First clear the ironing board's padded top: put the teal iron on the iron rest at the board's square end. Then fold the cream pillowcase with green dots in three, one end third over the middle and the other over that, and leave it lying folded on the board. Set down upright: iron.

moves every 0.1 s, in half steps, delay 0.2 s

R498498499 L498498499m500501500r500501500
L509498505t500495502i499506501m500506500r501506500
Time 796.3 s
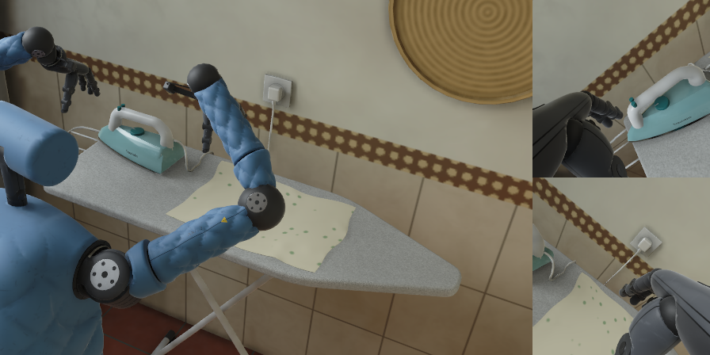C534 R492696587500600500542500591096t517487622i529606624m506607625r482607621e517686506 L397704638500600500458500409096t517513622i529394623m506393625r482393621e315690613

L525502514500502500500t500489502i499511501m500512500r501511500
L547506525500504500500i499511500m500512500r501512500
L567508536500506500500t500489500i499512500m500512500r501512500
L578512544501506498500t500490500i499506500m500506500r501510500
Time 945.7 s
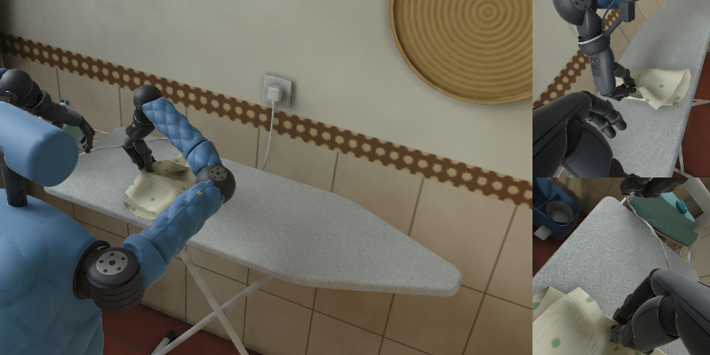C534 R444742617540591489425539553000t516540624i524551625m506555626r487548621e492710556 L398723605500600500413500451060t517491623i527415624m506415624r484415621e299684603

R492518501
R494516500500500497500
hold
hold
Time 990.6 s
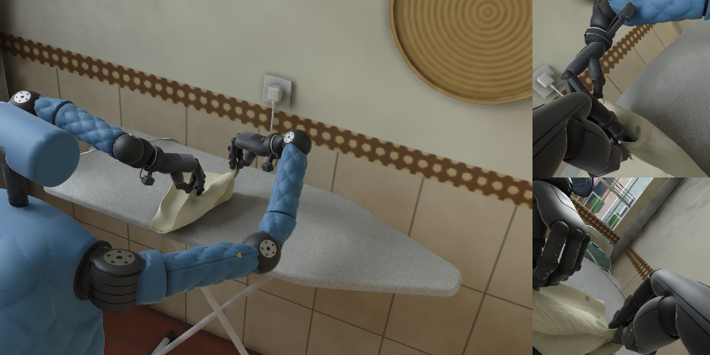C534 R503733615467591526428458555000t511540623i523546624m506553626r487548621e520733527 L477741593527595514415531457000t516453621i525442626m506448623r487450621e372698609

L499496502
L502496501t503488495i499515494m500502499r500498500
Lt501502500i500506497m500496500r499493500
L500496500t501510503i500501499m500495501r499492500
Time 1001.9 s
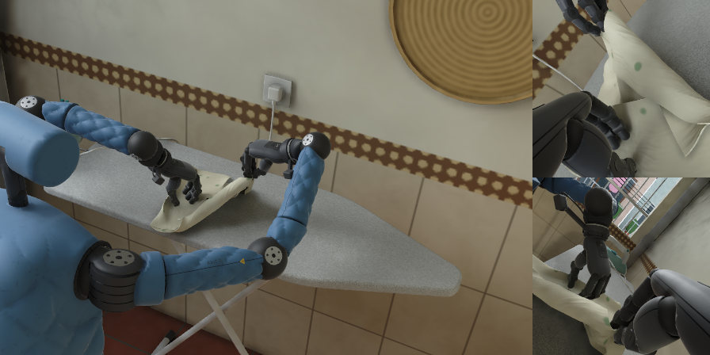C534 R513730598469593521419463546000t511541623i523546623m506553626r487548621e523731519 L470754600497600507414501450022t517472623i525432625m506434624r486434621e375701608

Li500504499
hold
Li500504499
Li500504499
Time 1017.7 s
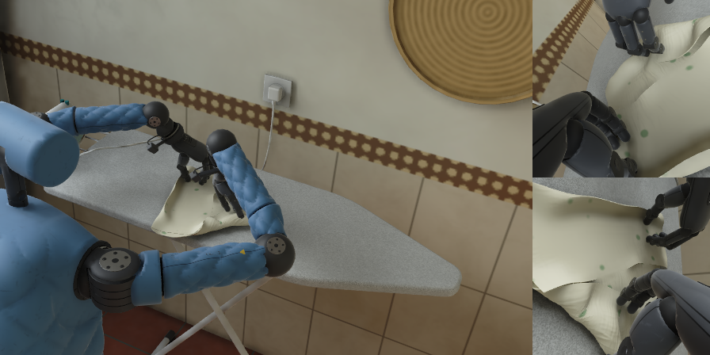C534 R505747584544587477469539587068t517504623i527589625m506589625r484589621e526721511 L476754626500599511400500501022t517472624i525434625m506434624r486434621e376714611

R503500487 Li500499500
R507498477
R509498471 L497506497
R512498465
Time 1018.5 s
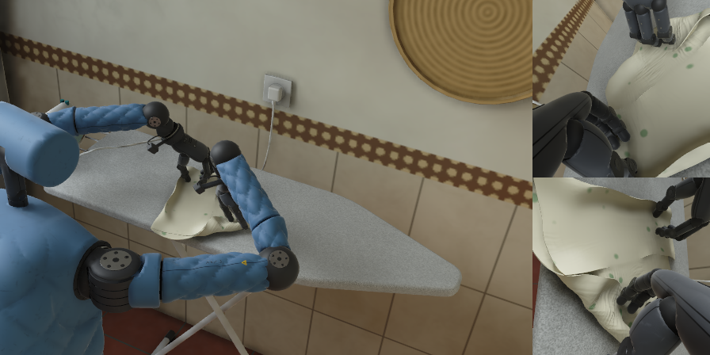C534 R508749576544587477469538587069t517504623i527589625m506589625r484589621e528723502 L476754626500599511400500501022t517472624i525434624m506434624r486434621e376714611

R509496471i500499500 Li500499501
R509496471
R509496471
R508494472
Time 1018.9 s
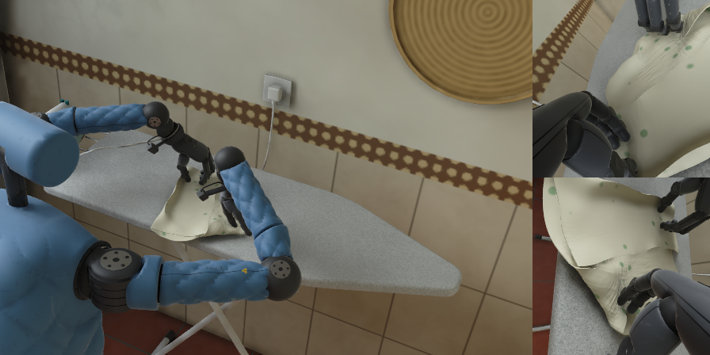C534 R510749569544587477469538587068t517504623i527589625m506589625r484589621e529723495 L476754626500599511400500501021t517472624i525435624m506434624r486434621e376714611

R508490472
R508484472 L496504499
R508480472
R509482474
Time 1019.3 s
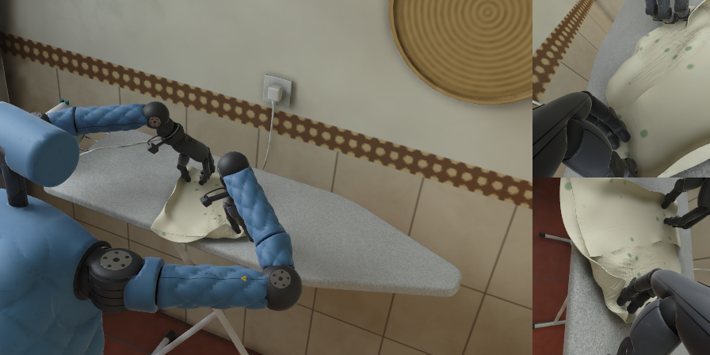C534 R513749563544587477469538587068t517504623i527589625m506589625r484589621e529723488 L476754626500599511400500501021t517472624i525435625m506434624r486434621e376714611

R509484471
R512484468
R513482466
R512484465
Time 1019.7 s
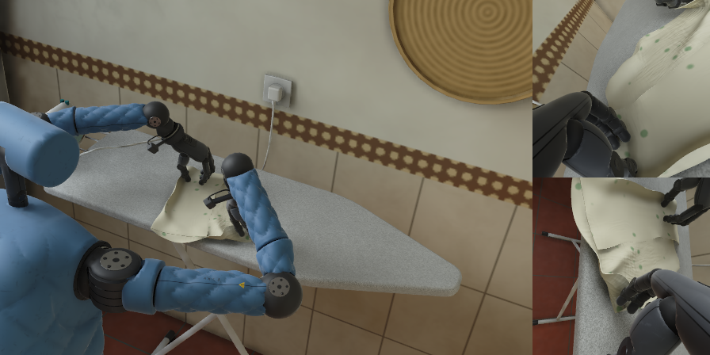C534 R515745557544587477469538587068t517504623i527589625m506589625r484589621e528722482 L476754626500599511400500501021t517472624i525435625m506434624r486434621e376714611

R510486467 Li500498500
R505490478
hold
hold
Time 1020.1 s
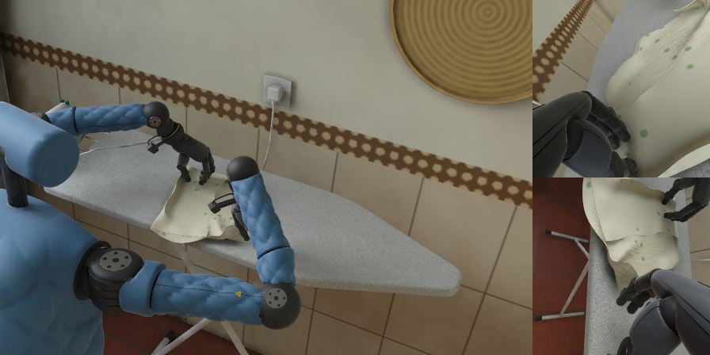C534 R518743550544587477469538587068t517504623i527589625m506589625r484589621e527721475 L476754626500599511400500501021t517472624i525435625m506434624r486434621e376714611

R503472505506494508500t500501500i500499500m500499500r500499500
R512448510511488518500
R515446516513486522500
R514460520511486520500 Li500499501
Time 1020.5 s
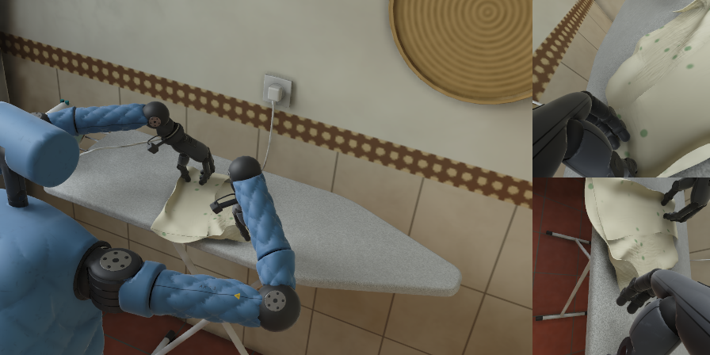C534 R519740550542588479467536587068t517505623i527588625m506589625r484589621e527721474 L476754626500599511400500501022t517472624i525434624m506434624r486434621e376714611

R513474525511486520500
R513486527511484520500t500501500m500499500r500499500
R512494532511486520500
R511496539511486520500t500502500i500499500r500498500
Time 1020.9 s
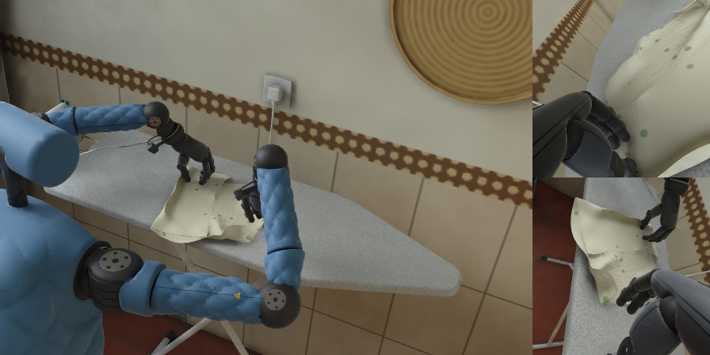C534 R522732554529595492453522585067t517505623i527588625m506588625r484589621e527720475 L476754626500599511400500501021t517472624i525435625m506434624r486434621e376714611

R512494544513486519500m500499500r500499500e504500530
R512494547513486519500t500502500i500498500m500498500r500498500
R511494552511484520500
R511498557511484520500t500502500i500498500m500498500r500498500
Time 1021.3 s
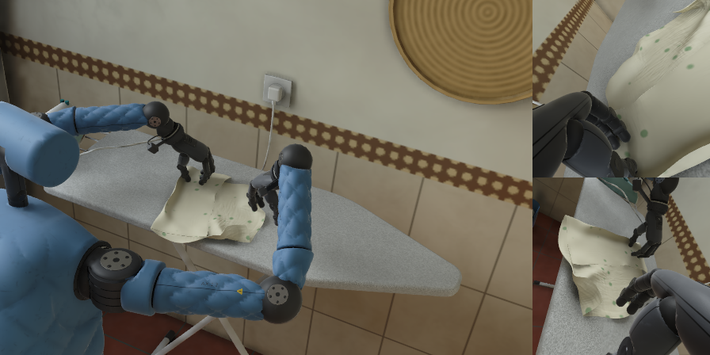C534 R525731563514599503441506581064t517507623i527587625m506587625r484587621e528721480 L476754626500599511400500501021t517472624i525435625m506434624r486434621e376714611

R509498563511486520500t500506500i500497500 L496506499
R509496566511486520500t500503500m500498500r500498500
R510496572513486519500t500506500i500496500m500498500r500498500 Li500498500
R510498572513486519500t500499500i500499500
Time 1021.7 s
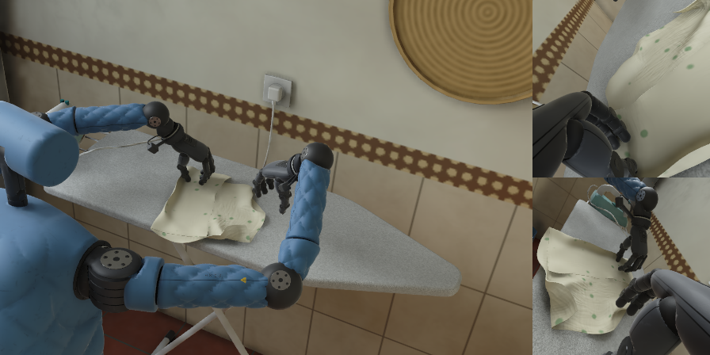C534 R527731576497599513433488573059t517509623i527585625m506585625r484585621e529722491 L476754626500599511400500501021t517472624i525435625m506434624r486434621e376714611

R505498544508492512500
R500496513
hold
L497504497
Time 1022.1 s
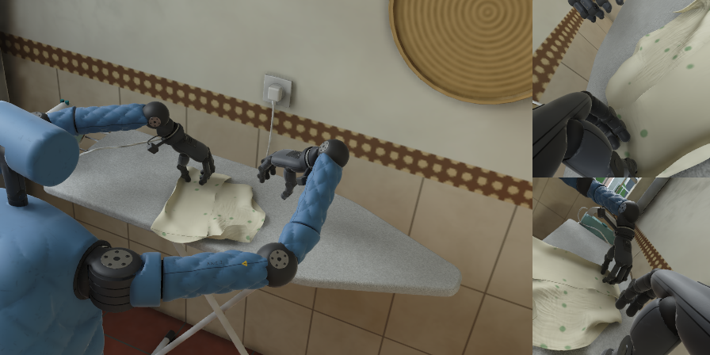C534 R529731590482596519429474565055t517512623i527582625m506584625r484583621e527723507 L476754626500599511400500502021t517472624i525435624m506434624r486434621e376714611

R497500500498502499500t500503500i500497500m500497500r500497500
R492506506497512495500t500509500i499492500m500491500r501492500e502498491 L496504499
R487514515495524493500t500512500i499488500m500488500r501488500e504500483
R486516517494528492500t500503500i500498500m500499500r501494500 Li500498501
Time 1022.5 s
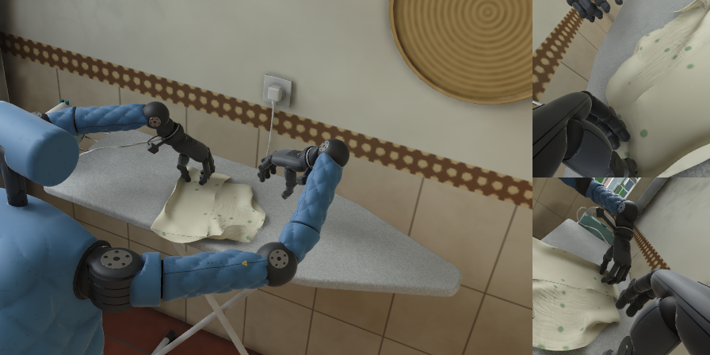C534 R529731590482597519429474565055t517511623i527582625m506583625r484583621e527723507 L476754626500599511400500501021t517472624i525434624m506434624r486434621e376714611

R486518517494528492500t500512498i500494499m500498499r500495500
R486520517494526492500t500501500i500497500m500496500
R487522515494524492500t500502500m500495500
R487522512495522493500t500501500i500499500m500499500r500499500
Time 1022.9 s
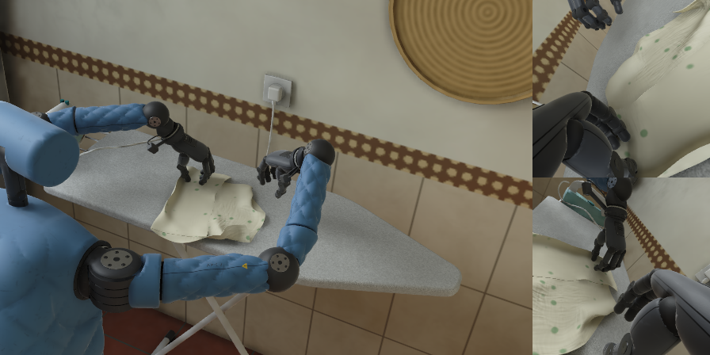C534 R527735594491598517442481579037t517521623i526573624m506576625r485573621e528723502 L476754626500599511400500501022t517472624i525434625m506434624r486434621e376714611

R488522511495522493500t501515497i499492498m500497498
R488520511495520493500t500499500i500499500m500499500
R487522510495518493500t500506499i500495500m500496500
R486524507497518495500t499493502i500504501m500500501
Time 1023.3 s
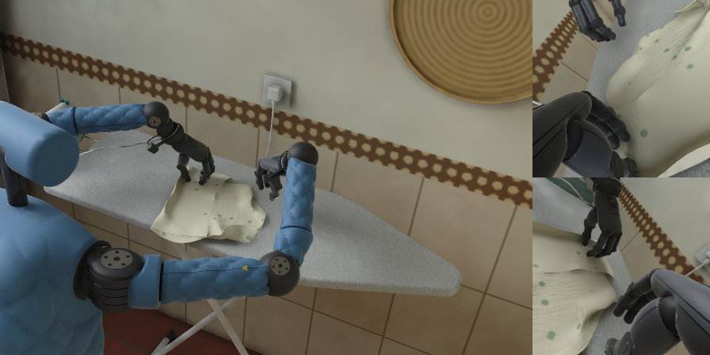C534 R526740597499599513456488589025t517528622i525568624m506571624r485571621e528724500 L476754626500599511400500501022t517472624i525434625m506434624r486434621e376714611

R488524505497518495500 Li500499501
R489526504497516495500
R487528502497514495500m500501500
R489528501498512496500
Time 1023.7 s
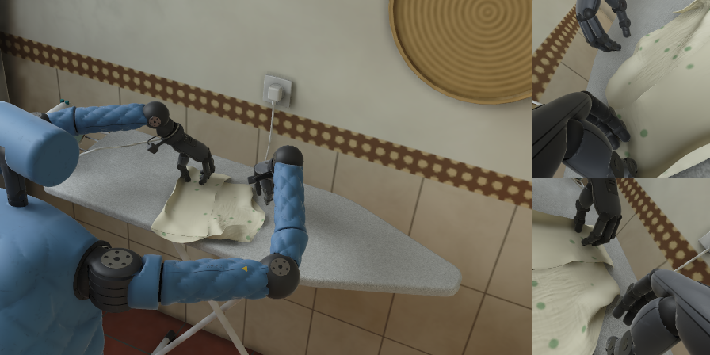C534 R523746599505599510468492594026t517526623i525569624m506569624r485570621e528725500 L476754626500599511400500501021t517472624i525434625m506434624r486434621e376714611

R490526499497510497500
R493518499 L496504499i500498500
R494510500
R497504500501504498500
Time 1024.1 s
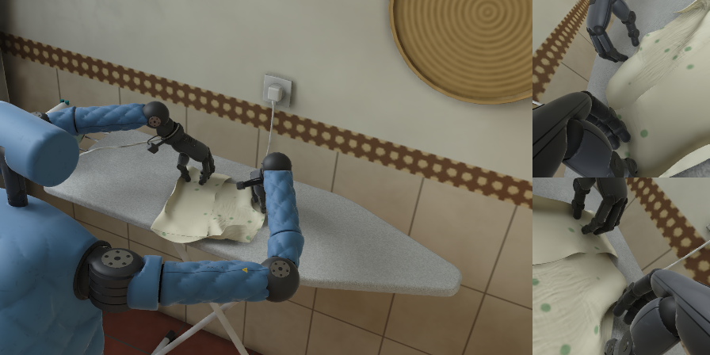C534 R522753599509599507477495597029t516524624i526570625m506570624r485570621e528727499 L476754626500599511400500501021t517472624i525435625m506434624r486434621e376714611

R500502500500510500500
R503502500500518500500t501500500e500494503
R506502500500526500500 L497504497
R508502499500530500500 Li500499500
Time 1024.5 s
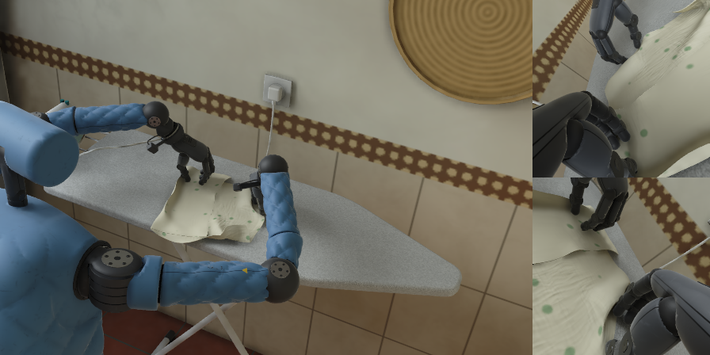C534 R522754599510599506481496598030t516524624i526570625m506570624r485570621e528727499 L475754626500599511400500501022t517472624i525434625m506434624r486434621e376714611

R510502501500534500500
R510502501500534500500
R511502499500534500500
R511502499501534498500
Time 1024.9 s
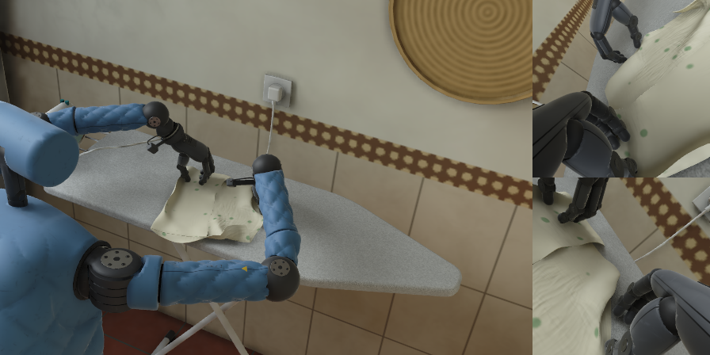C534 R523754599511599504503496600030t518523624i526570625m506570624r485570621e528726499 L475754626500599511400500501022t517472624i525434625m506434624r486434621e376714611

R511502499501536498500
R513502498498536499500t499501500
R513502498498534499500 Li500500501
R511502499500528500500t498501500
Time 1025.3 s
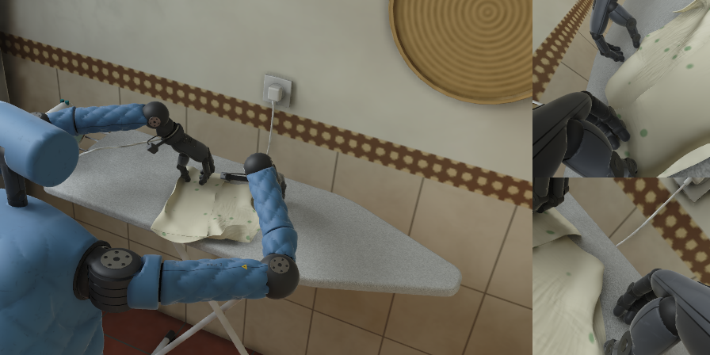C534 R526754599511599502529495596031t518523624i526570625m506570624r485570621e528725500 L475754626500599511400500501022t517472624i525434625m506434624r486434621e376714611

R507500498501520498500t498502500
R504492498500512497500
R501484498500504500500 L496506499
R498474499500498500500e499486504 Li500499500
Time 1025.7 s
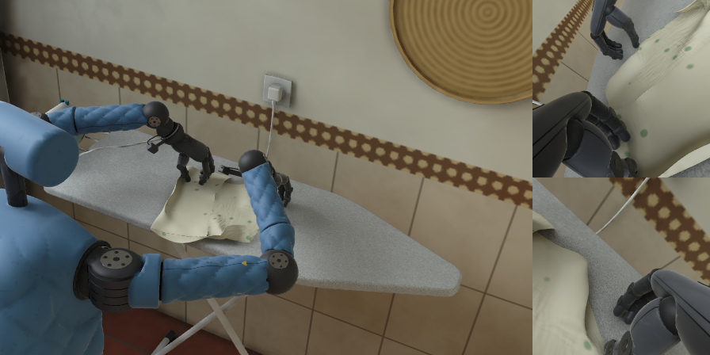C534 R528754599511599499548496588031t517523624i526570625m506570624r485570621e528725503 L476754626500599511400500501021t517472624i525434625m506434624r486434621e376714611

R498470499500494500500t501498500i500501500m500501500r500501500 L496504499
R501468498502492501500
R504470498503488503500t501497500i500502500m500502500r500502500 Li500499500
R507468498503482503500r500501500
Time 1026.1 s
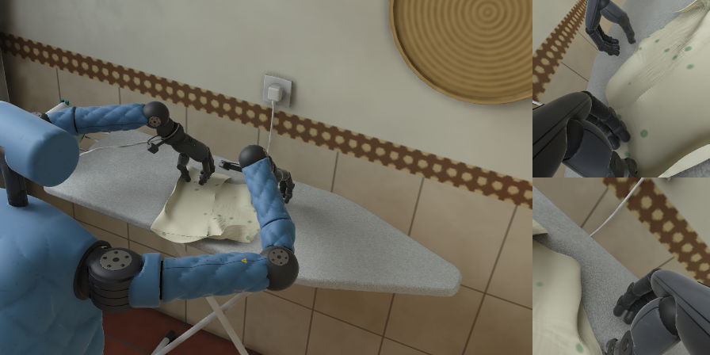C534 R529750599511599499548496588030t516524624i526570625m506570624r485571621e528723504 L476754626500599511400500501021t517472624i525435625m506434624r486434621e376714611

R507470498502478504500t500498500i500502500m500502500r500502500 Li500499500
R508468497502476504500 L496504499
R511466496503472505500t500498500i500502500m500502500r500502500
R513466498503468505500t500498500i500502500m500502500r500502500
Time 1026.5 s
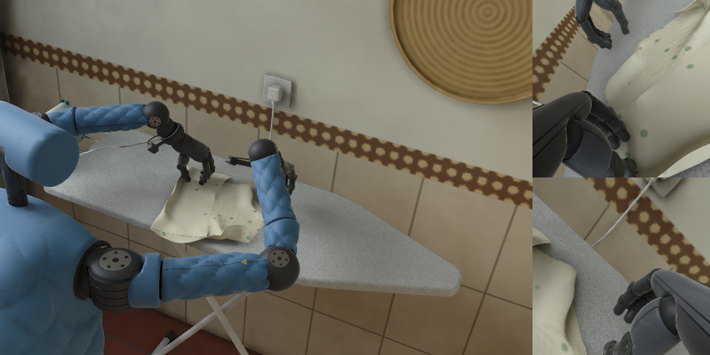C534 R530744599509600502537495593035t517521624i526572625m506572625r485572621e528722502 L476754626500599511400500501021t517472624i525435625m506434624r486434621e376714611

R513470498503468505500t500498500 L496506499
R507480498503480503500i500501500
R501490498502492501500
hold
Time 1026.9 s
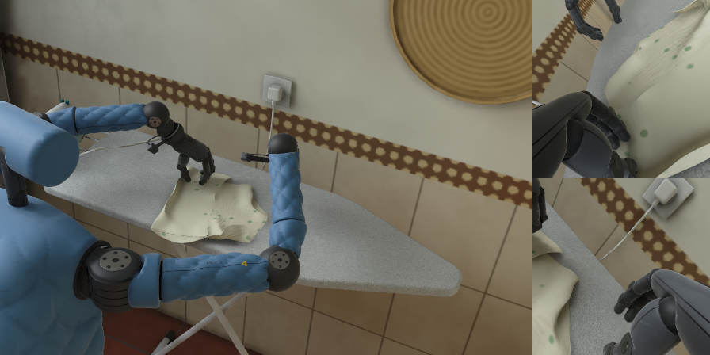C534 R533737599504600505515494599039t517519624i526574625m506575625r485575621e528721501 L476754626500599511400500501021t517472624i525435624m506434624r486434621e376714611

hold
R488498505501486498500
R481500510503470497500
R480500511504464495500
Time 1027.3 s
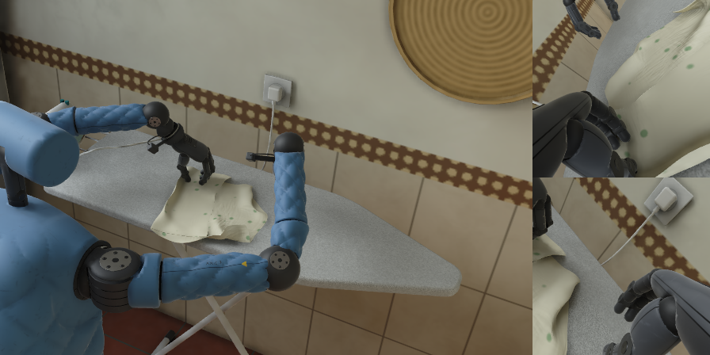C534 R534736599503600506511494599040t517519624i526575625m506575625r485575621e528721501 L476754626500599511400500501021t517472624i525435624m506434624r486434621e376714611

R478498510503464497500
R478498510503466497500 Li500499501
R481500510503468497500
R482502508503468497500e496500523
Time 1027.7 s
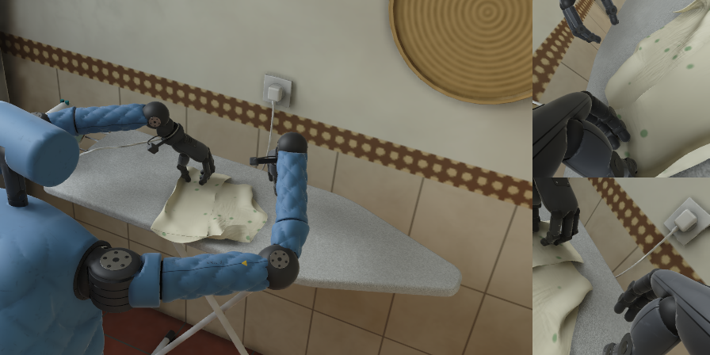C534 R530737601503600509486492599040t517519624i526575625m506575625r485575621e528722504 L476754626500599511400500501021t517472624i525435624m506434624r486434621e376714611

R482502508503468497500
R482500508503470497500
R482502508503472497500 L496504499
R484504507503474497500
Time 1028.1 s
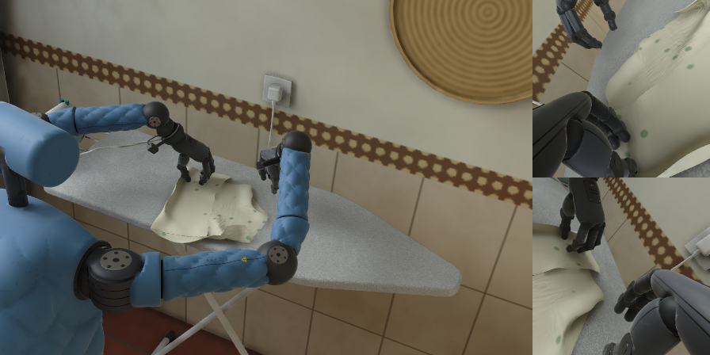C534 R527738603503599512462490592040t517519624i526575625m506575625r485575621e527722507 L476754626500599511400500501021t517472624i525435625m506434624r486434621e376714611

R485504505501474498500
R485504505501474498500 Li500498500
R486504507503476497500
R486506507503478497500
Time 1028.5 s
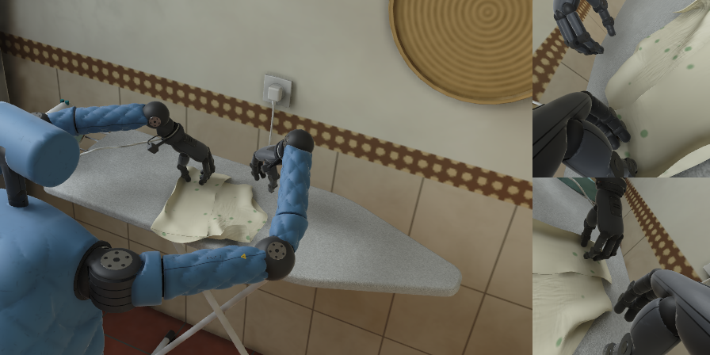C534 R523739605502599514444490582040t517519624i526575625m506575625r485575621e526723512 L476754626500599511400500501021t517472624i525435625m506434624r486434621e376714611

R486506504501478498500
R486508504501478498500
R489508504500480497500
R489508504501480498500
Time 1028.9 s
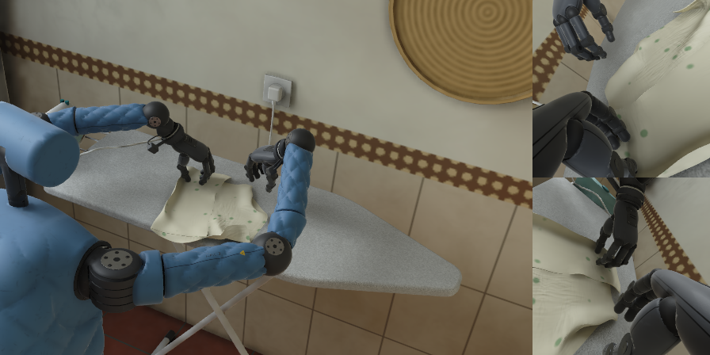C534 R521741607501599516430490570040t517519624i526575625m506575625r485575621e524724516 L476754626500599511400500501022t517472624i525434624m506434624r486434621e376714611

R489508504501482498500
R489510504501482498500
R490512502503482497500
R490520502503484497500 Li500499501
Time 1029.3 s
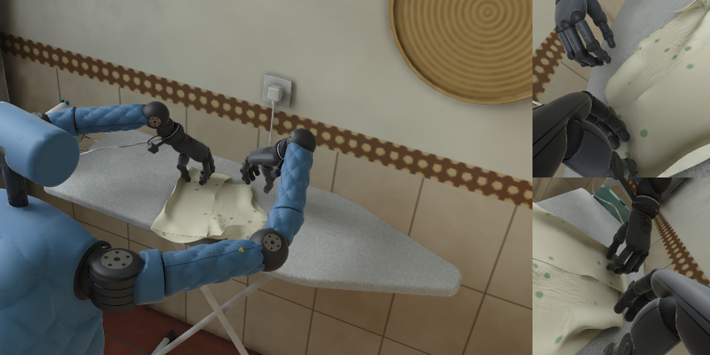C534 R519743608500599517420490559040t517519624i526575625m506575625r485575621e523725521 L476754626500599511400500501022t517472624i525434624m506434624r486434621e376714611

R492528501501484498500e493506515
R492532501500486500500
R494530500501492498500t500501500i500499500m500499500r500499500
R493522499500496497500 L496506499
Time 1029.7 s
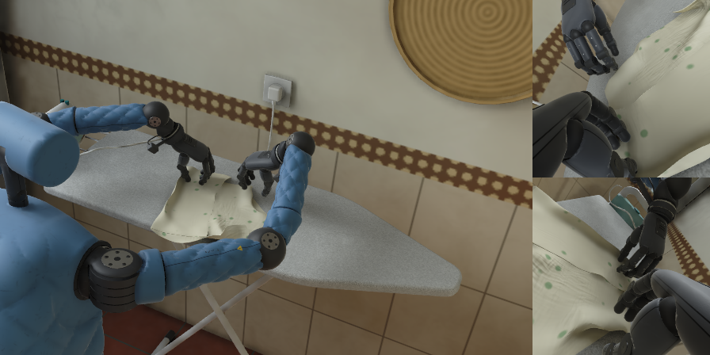C534 R517748609499598518413490548040t517519624i526575625m506575625r485575621e522727523 L476754626500599511400500501021t517472624i525435625m506434624r486434621e376714611

R496510499t500503500i500498500m500497500r500497500
R494502500t500505500i500498500m500499500r501494500 L496504499
R493498502t501512498i500494499m500497499
R492496501t500503500i500496500m500496500r500497500 Li500498500
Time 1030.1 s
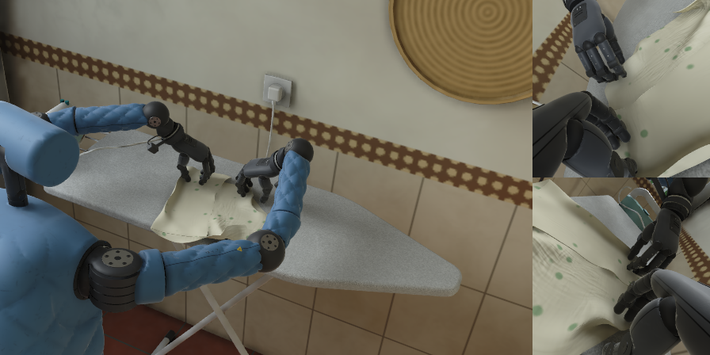C534 R517753609499598518411491544037t517520624i526574625m506573625r485574621e521729523 L476754626500599511400500501021t517472624i525435625m506434624r486434621e376714611

R492496501t500505499i500497500m500497500r500497500
R492498501t499498501i500500501m500499501
R492498501t500502500i500496500m500495500r500495500
R492496501t500502500i500495500 Li500498501
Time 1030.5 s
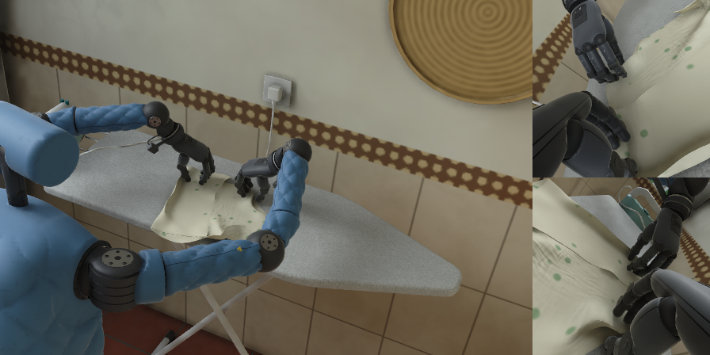C534 R516753610499598518411491544026t517527623i526569624m506569624r486568621e521729523 L476754626500599511400500501022t517472624i525434625m506434624r486434621e376714611

R492496501t500504500i499494500m500495500r500495500
R492496501i500495500m500495500r500496500
R493498499t500503500i500495500m500495500r500495500
R493498499t500503500i499495500m500495500r500495500
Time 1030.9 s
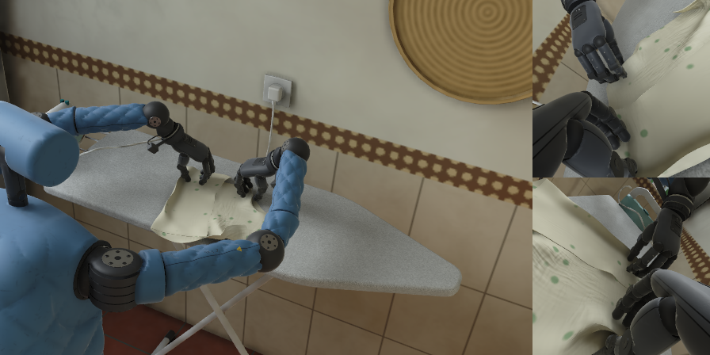C534 R514753610499598518411491544019t517529623i525564625m506565625r486563621e521729524 L476754626500599511400500501022t517472624i525434625m506434624r486434621e376714611

R494496500t500504500m500496500
R494496500t500504500m500497500
Rt500502499i500498499r500498500
Rt501512496i499491497m500495498r501494500
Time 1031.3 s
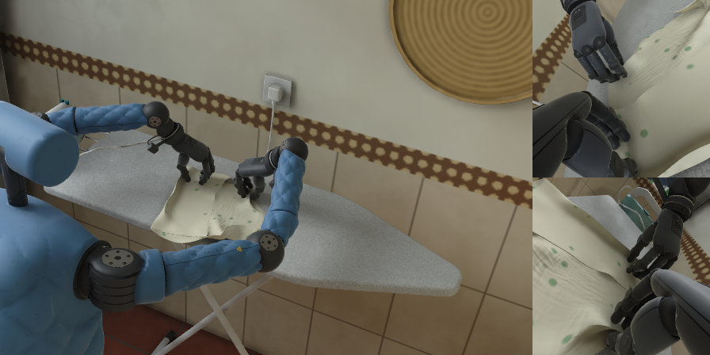C534 R513753610499598518411491544010t517533623i524558625m506559625r486558621e521729524 L476754626500599511400500501022t517472624i525434625m506434624r486434621e376714611

Rt502521492i499486495m500493497
Rt503524490i499486494m500492496
Rm500492496
Rt503522490i499486494m500492496r500499500 L496504499
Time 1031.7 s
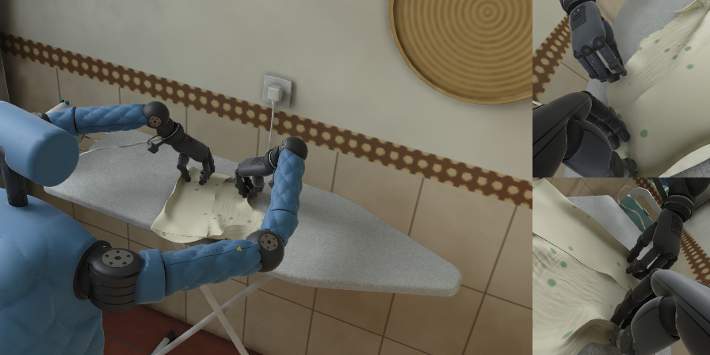C534 R513753610499598518411491544000t517539622i524554624m506557625r487553621e521729524 L476754626500599511400500502022t517472624i525434625m506434624r486434621e376714611

Rt503522490r500499500 Li500499500
Ri499485494
R498496499t504522490m500491496r500499500 L496504499
R498490499
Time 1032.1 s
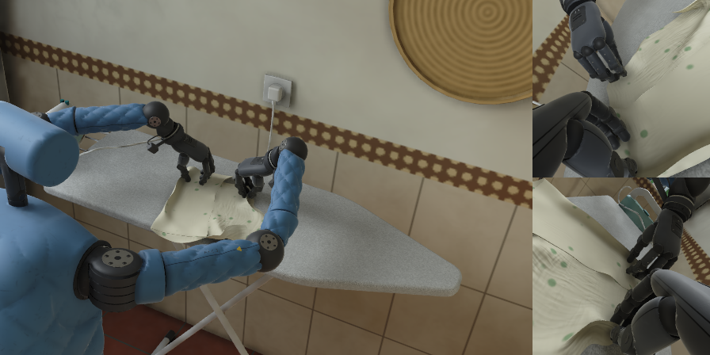C534 R513753610499598518411491544000t516540622i524554624m506556624r487551621e521729524 L476754626500599511400500502022t517472624i525434625m506434624r486434621e376714611

R496480499i499484493r500499500
R494470500t504523490
R496464502 Li500500501
R495458503m500491496
